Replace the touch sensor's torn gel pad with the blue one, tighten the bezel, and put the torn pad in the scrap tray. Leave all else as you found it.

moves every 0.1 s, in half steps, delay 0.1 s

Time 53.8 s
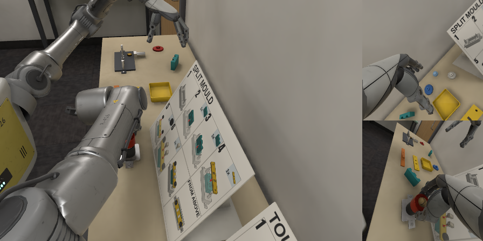C541 R465635382500600500534500594045t514520634i526581636m507580636r489547560e464567275 L489594460502600501400502507104t509510633i525388635m507387635r489387631e408594506

R497496497500502503500t501521496
R497498497500500500500t501521496
Rt500521496m500487496
Rt500521496
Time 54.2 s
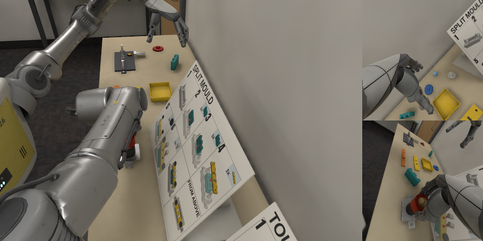C541 R465635382501600500533500594045t514520634i526581636m507580635r489547560e464567274 L489594460502600502400502507104t509510633i525388635m507387635r489387631e408594506

Rt500521496
R499498498500500500500t500521496
Rt500521496
R497498497t500521496
Rt500521496
Rt500519496i499490498m499489496
Rt500509499i499495500m500495499
Rt500499500i500501500m501500500
Rm500501500
Rt500499500
Ri500501500m500501500
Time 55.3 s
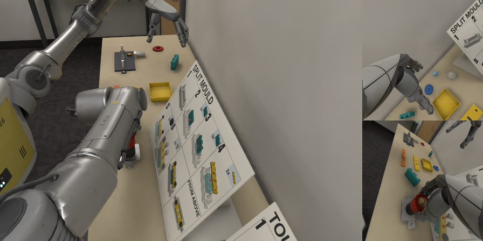C541 R465635382500600500533500594049t513518634i526583636m507583636r489547560e464568274 L489594460502600502400502507104t509510633i525388635m507387635r489387631e408594506

Rt500498500i500501500m500501500
Rt499495500i500505500m500506500r500499502
Rt499493500i499508500m500509500r500498505
Rt499494500r500499506
Rr500499506
Rr500499505
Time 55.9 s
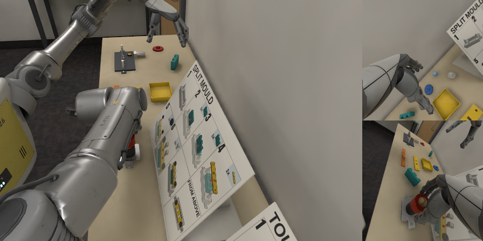C541 R465635382500600500533500594064t512511634i526591636m507591636r489545566e464568274 L489594460502600502400502507104t509510633i525388635m507387635r489387631e408594506

Rr500498504
R499498498500516503500r500499503
R499496498500536503500
R497496500498558501500
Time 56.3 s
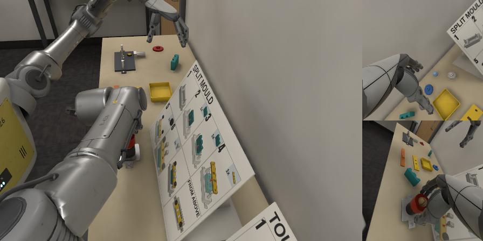C541 R465635382499600500541500591066t512510634i526591636m507592636r489543571e462564276 L489594460502600502400502507104t509510633i525388635m507387635r489387631e408594506

R494496500500576500500
R497496500500586500500
R499496498499590498500
R499498498499592498500e468444605
